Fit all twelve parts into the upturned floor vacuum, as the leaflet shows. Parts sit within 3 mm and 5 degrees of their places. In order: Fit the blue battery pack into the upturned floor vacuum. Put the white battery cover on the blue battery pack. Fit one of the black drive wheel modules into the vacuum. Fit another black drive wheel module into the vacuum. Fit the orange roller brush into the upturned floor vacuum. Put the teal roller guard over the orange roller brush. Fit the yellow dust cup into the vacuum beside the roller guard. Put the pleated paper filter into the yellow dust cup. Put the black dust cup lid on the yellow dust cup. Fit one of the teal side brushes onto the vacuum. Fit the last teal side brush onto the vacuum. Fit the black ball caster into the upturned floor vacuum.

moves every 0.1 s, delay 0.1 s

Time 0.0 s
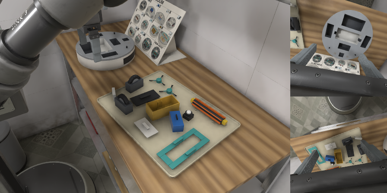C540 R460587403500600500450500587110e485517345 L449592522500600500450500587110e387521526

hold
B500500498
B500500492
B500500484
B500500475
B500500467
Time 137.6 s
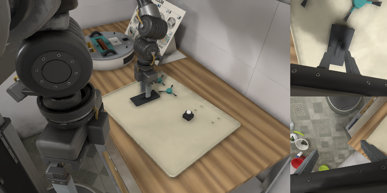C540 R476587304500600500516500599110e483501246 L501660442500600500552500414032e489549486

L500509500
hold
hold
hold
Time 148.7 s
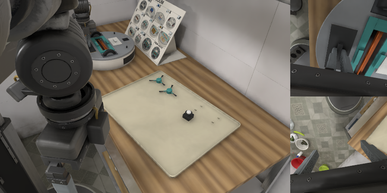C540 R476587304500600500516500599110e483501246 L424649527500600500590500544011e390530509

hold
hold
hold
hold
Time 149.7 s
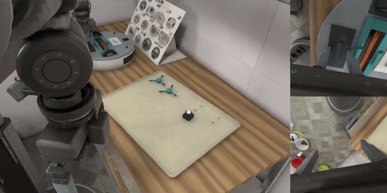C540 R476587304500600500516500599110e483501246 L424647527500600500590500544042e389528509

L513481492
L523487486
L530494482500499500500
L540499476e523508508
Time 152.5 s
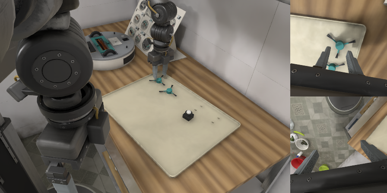C540 R476587304500600500516500599110e483501246 L518658472500600500585500553042e483542493

hold
hold
hold
L500500500
L500502500
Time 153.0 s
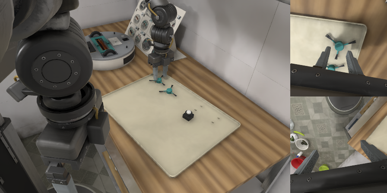C540 R476587304500600500516500599110e483501246 L519659472500600500585500553042e483543493

L500505500
L500510500
L500515501
L500516502
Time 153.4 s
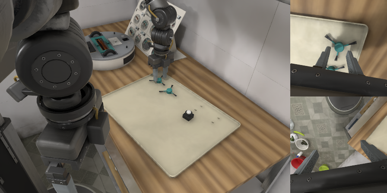C540 R476587304500600500516500599110e483501246 L519662472500600500585500553042e484544492

L500513501
L500508500
hold
hold
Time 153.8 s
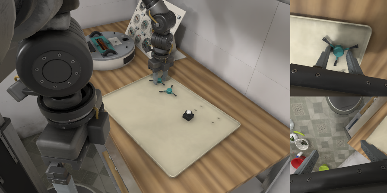C540 R476587304500600500516500599110e483501246 L519666472500600500585500553042e485548490

hold
L500499500500499500460
L500500500500499500460
L500500500500500500460
L500500500500500500468
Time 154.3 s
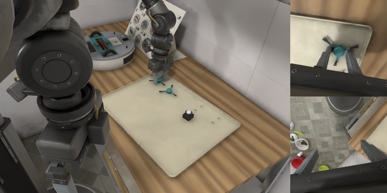C540 R476587304500600500516500599110e483501246 L519666472500600500584500554032e485548490

hold
L500500500500500500500
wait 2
L500496500
L500491500
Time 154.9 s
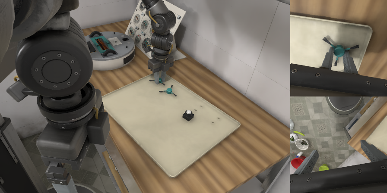C540 R476587304500600500516500599110e483501246 L519666472500600500584500554025e485548490

L500482501
L499475501
L499465501
L498460500e490475513
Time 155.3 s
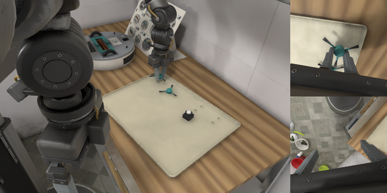C540 R476587304500600500516500599110e483501246 L519659472500600500584500554025e483544493

L496459503
L493464508500499500500
L489474516500498501500
L485483523500497501500
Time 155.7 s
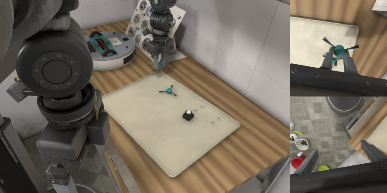C540 R476587304500600500516500599110e483501246 L517644474501600500584500554025e478536498

L478491533500496500500
L473496541500495500500
L469499547500494500500
L468500548500494500500
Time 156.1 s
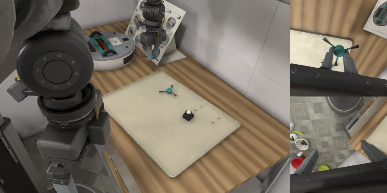C540 R476587304500600500516500599110e483501246 L508641487500600500581500559025e466533505

L467501548500494500500
L467501549500494500500
L468500550500494500500
L469499550501494500500
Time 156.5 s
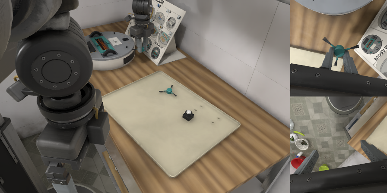C540 R476587304500600500516500599110e483501246 L496641506500600499576500565025e452532511

L470498549501493500500
L469498549500493500500
L468497549500494500500e475500504
L467498548500494500500
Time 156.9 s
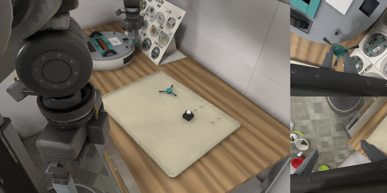C540 R476587304500600500516500599110e483501246 L485641525500600499570500572025e440530514

L468498548500494500500
L468498550500494500500
L469499551501494500500
L470499550501494500500
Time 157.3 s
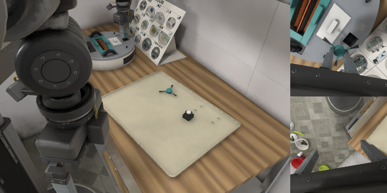C540 R476587304500600500516500599110e482501246 L472640544500600499564501577025e434530515

L471499546501494500500
L473499541501495500500e513502498
L478501533501495500500
L483503528
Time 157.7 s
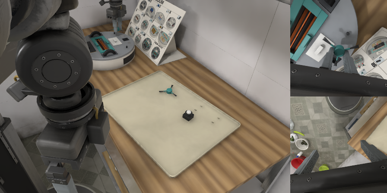C540 R476586304500600500516500599110e483501246 L462640561500600500558500581025e437531515

L488509519500498500500e512513497
L493514511500499500500
L497514505
L498510501e504511498
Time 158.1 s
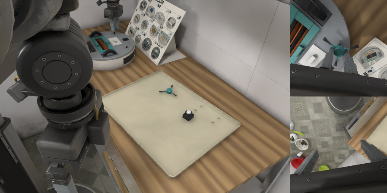C540 R476587304500600500516500599110e483501246 L457644568500600500556501583025e442535513

L500505500
hold
hold
hold
